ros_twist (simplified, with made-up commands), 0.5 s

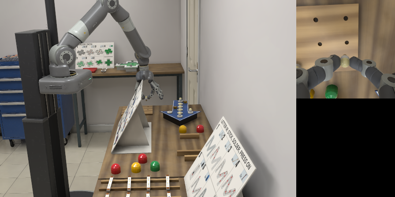R 424 393 102, 5 0 -100, 99 9 5, 12, tips 0 -20 174, 30 98 175, 0 15 176, -30 98 175. Base. Camera 872 -1678 700, -20 94 -28, 98 20 -3

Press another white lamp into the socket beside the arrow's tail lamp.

twist: {linear: {x: 0.267, y: 0.037, z: 0.001}, angular: {x: 0.00, y: 0.00, z: 0.00}}
gripper: {position: 0.000}
thumb: {thumb_x: 0.000, thumb_y: 0.000, thumb_z: 0.000}
index: {index_x: 0.000, index_y: -0.002, index_z: 0.001}
middle: {middle_x: 0.000, middle_y: 0.000, middle_z: 0.000}
ring: {ring_x: 0.000, ring_y: -0.005, ring_z: 0.002}
cmd_vel: {linear: {x: 0.000, y: 0.000}, angular: {z: 0.000}}
